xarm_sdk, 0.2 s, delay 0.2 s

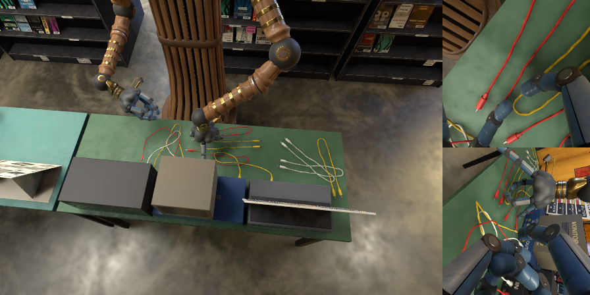R 461 -83 952, 30 86 -40, 87 -8 49, 0, tips 0 17 154, 17 0 179, 0 -24 111, -17 0 178. L 500 171 816, -15 0 -99, -1 100 0, 25, tips 0 22 163, 146 0 157, 0 -23 163, -147 0 157. Base. Camera 1104 346 2061, -41 -7 -91, -11 99 -3
right.set_servo_cartesian([460.8, -83.5, 951.6, 129.4, -50.9, 128.2])
right.set_gripper_position(0)
right.move_thumb(0.0, 16.6, 153.5)
right.move_index(16.9, 0.2, 178.5)
right.move_middle(-0.1, -24.5, 111.1)
right.move_ring(-17.2, -0.4, 178.5)
left.set_servo_cartesian([500.2, 171.0, 816.2, 179.9, -8.4, -179.6])
left.set_gripper_position(111)
left.move_thumb(0.0, 22.4, 162.8)
left.move_index(145.9, 0.0, 157.3)
left.move_middle(-0.5, -22.6, 162.5)
left.move_ring(-146.5, 0.2, 157.1)
base.move(0.0, 0.0, 0.0)

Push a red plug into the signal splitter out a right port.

right.set_servo_cartesian([460.9, -83.5, 951.5, 129.5, -50.9, 128.1])
right.move_thumb(0.0, 18.7, 151.9)
right.move_index(16.9, -0.1, 178.4)
right.move_middle(-0.1, -25.7, 113.1)
right.move_ring(-17.2, -0.4, 178.4)
left.set_servo_cartesian([484.7, 167.1, 837.8, 179.9, -8.8, -179.7])
left.move_thumb(0.0, 22.6, 162.9)
left.move_index(145.6, 0.0, 157.5)
left.move_middle(-0.5, -22.1, 162.7)
left.move_ring(-146.0, -0.2, 157.1)
